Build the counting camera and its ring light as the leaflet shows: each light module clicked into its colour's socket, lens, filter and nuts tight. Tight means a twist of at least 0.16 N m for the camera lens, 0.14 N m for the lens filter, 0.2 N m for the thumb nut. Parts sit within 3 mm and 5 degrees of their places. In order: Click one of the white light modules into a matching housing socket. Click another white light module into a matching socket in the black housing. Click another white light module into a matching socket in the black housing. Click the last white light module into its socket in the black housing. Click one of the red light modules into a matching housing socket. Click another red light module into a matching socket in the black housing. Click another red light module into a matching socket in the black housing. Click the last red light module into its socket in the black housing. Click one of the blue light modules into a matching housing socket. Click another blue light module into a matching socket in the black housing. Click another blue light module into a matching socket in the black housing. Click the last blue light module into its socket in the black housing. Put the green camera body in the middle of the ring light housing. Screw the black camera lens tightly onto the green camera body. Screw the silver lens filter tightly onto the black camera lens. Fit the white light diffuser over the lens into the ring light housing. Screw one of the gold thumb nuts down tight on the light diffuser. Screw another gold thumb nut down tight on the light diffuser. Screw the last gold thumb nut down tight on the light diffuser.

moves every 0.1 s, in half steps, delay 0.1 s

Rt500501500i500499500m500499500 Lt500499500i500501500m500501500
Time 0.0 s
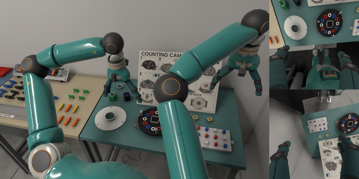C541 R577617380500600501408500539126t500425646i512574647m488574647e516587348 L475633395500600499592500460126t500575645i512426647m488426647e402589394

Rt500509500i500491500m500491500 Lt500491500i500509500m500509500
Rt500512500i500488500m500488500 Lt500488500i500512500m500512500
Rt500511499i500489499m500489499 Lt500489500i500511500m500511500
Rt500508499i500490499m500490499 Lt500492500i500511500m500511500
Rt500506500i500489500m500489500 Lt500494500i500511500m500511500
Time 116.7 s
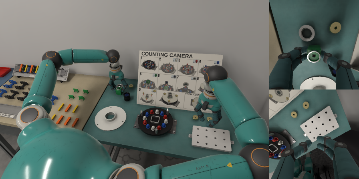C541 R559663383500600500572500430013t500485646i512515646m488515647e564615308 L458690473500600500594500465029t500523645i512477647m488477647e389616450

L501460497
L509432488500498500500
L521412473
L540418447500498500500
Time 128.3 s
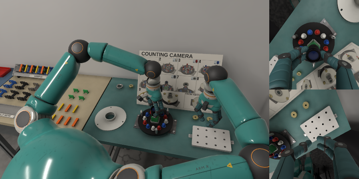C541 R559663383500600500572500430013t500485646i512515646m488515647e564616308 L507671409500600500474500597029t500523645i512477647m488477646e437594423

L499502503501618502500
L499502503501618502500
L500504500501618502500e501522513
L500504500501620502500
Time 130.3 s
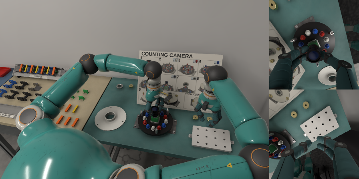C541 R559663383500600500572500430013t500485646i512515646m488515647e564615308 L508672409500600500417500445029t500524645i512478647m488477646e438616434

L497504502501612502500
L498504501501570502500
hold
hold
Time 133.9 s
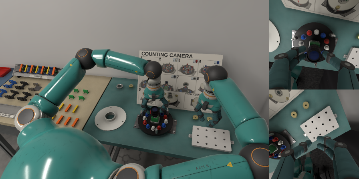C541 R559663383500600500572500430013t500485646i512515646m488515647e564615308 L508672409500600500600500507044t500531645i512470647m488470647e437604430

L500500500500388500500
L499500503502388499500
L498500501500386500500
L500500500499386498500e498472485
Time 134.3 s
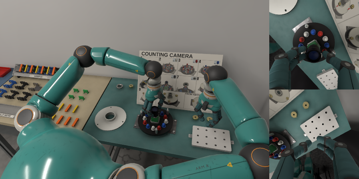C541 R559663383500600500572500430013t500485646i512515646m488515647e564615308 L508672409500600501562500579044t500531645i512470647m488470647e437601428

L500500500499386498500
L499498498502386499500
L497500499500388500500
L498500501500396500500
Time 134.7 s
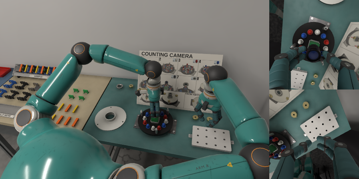C541 R559663383500600500572500430013t500485646i512515646m488515647e564615308 L508672409500600501482499598044t500531645i512470647m488470647e437595425

L500500500500432500500
hold
hold
hold
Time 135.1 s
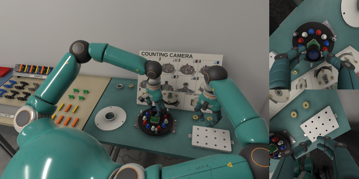C541 R559663383500600500572500430013t500485646i512515646m488515647e564615308 L508671409500600500445500584044t500531645i512470647m488470647e437593423

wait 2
L498502501
hold
L498500501
hold
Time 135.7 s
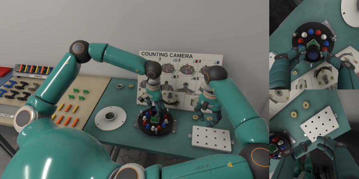C541 R559663383500600500572500430013t500485646i512515646m488515647e564615308 L507672409500600500446500584044t500531645i512470647m488470647e437593423

hold
Lt500496500i500505500m500505500
L502498499t500495500
L502498499500502500500t500495500i500506500m500505500
L500500500500506500500t500495500i500506500m500505500
L501500502500524500500t500495500i500506500m500506500
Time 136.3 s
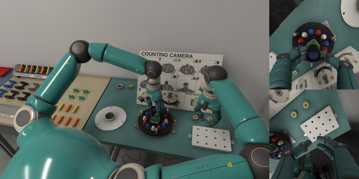C541 R559663383500600500572500430013t500485646i512515646m488515647e564615308 L507671409500600500446500584034t500526645i512475647m488475647e437593423

L501500502500546500500t500499500i500501500m500501500
L501500502500576500500t500496499i500504499m500503499
L500502500500602500500t500492497i500508497m500506497
L500502500500614500500t500489496i500510496m500509497
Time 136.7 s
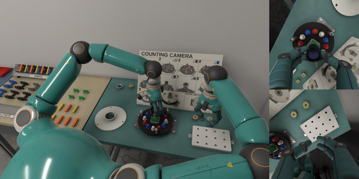C541 R559663383500600500572500430013t500485646i512515646m488515647e564615308 L508671409500600500487500599032t500525646i512476647m488476647e437597426

L500500500501616502500e502518511
L501500502501616502500i500510497
L500500500501616502500
L500500500500616500500
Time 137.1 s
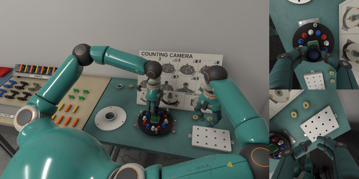C541 R559663383500600500572500430013t500485646i512515646m488515647e564615308 L508671409500600500566500575030t500524645i512477646m488477646e437602429

L500500500498616501500
L500500500499616503500
L499500498501616502500e503516505
L499502498500616500500
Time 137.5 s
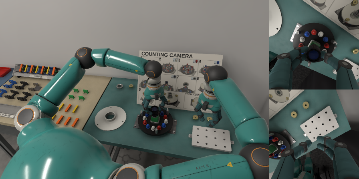C541 R559663383500600500572500430013t500485646i512515646m488515647e564615308 L508671409500600500600500499030t500524645i512477646m488477646e437606431

L499502498500616500500
L498500501501616502500
L497500499501616502500
L498500501501616502500e502512503
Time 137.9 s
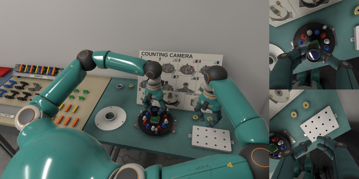C541 R559663383500600500572500430013t500485646i512515646m488515647e564615308 L508671409500600500565500424030t500524645i512477646m488478646e437611433

L498500501501616502500
L498500501501616502500
L498502501498616501500
L498502501500616500500e500512504
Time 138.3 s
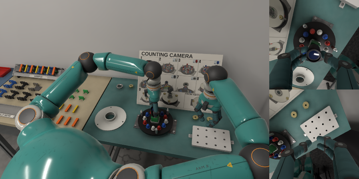C541 R559663383500600500572500430013t500485646i512515646m488515647e564615308 L508672409500600500485500401030t500524645i512477646m488478646e438614434

L498500501501616502500
L498500501501616502500
L501502502500616500500
L499502503500616500500
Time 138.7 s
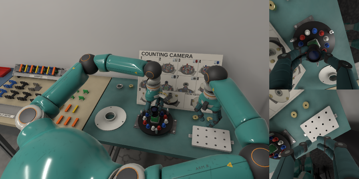C541 R559663383500600500572500430013t500485646i512515646m488515647e564615308 L507672409500600500415500447030t500524645i512477646m488478646e438617435

L498502501499608503500e501508502
L498502501501568502500
hold
L498500501500504500500
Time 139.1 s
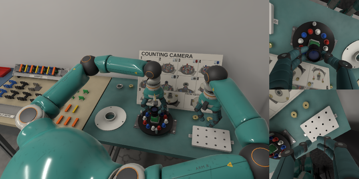C541 R559663383500600500572500430013t500485646i512515646m488515647e564615308 L507672409500600500400500506030t500524645i512477646m488478646e438618435

hold
hold
Lt500491498i500507499m500506499
L500502500501494502500t500497500i500502500m500502500
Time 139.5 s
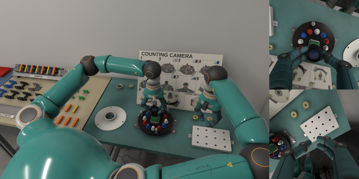C541 R559663383500600500572500430013t500485646i512515646m488515647e564615308 L507671409501600500400501506030t500524645i512477646m488477646e438618435

L500502500500476500500t500501500i500499500m500499500
L500502500500452500500t500502500i500498500m500498500
L500502500500422500500t500503500i500497500m500497500
L502500499500398500500t500504500i500496500m500496500
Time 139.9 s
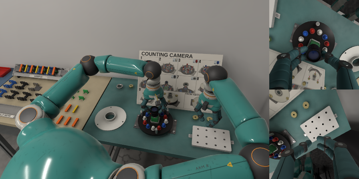C541 R559663383500600500572500430013t500485646i512515646m488515647e564615308 L507672409500600500404500472035t500527645i512474647m488475647e438617435

L502498499500386500500t500504500i500495500m500496500
L502498499499384498500i500497500m500497500e500482496
L501500497501384497500m500498500
L500500500502384499500t500501500
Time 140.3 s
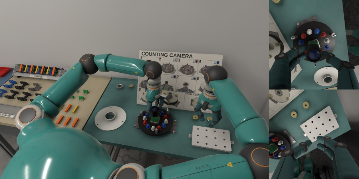C541 R559663383500600500572500430013t500485646i512515646m488515647e564615308 L508672409500600500458500409043t500530645i512470647m488471647e438614434

L500498500500384500500
L500500500499384498500
L503500501501384497500e497480495
L503500501500384500500
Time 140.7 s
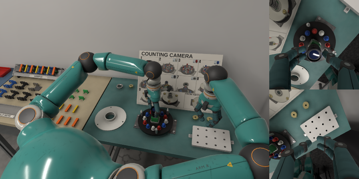C541 R559663383500600500572500430013t500485646i512515646m488515647e564615308 L508672409500600500541500409044t500531645i512470647m488470647e437611433

L501498502500384500500
L500500500500386500500
L500500500502384499500e496480493
L500500500501384497500
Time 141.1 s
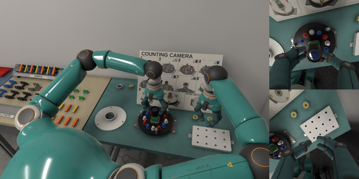C541 R559663383500600500572500430013t500485646i512515646m488515647e564615308 L508672409500600500596500471044t500531645i512470647m488470647e437608431

L501500502501384497500
L499500503500384500500e498476489
L500500500500384500500
L500500500499384498500
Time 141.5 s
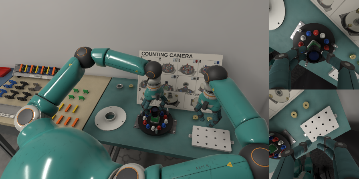C541 R559662383500600500572500430013t500485646i512515646m488515647e564615308 L508672409500600501585500553044t500531645i512470647m488470647e437603429

L500500500499384498500
L498498501500386500500
L498500501500386500500e500470481
L500500500502384499500
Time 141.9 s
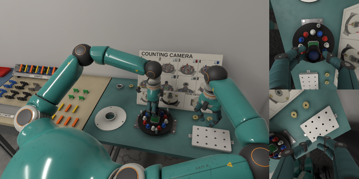C541 R559663383500600500572500430013t500485646i512515646m488515647e564615308 L508672409500600500516500599044t500531645i512470647m488470647e437598427

L500500500500384500500
L499500498499392498500
L500500500499432498500
L500500500500474500500
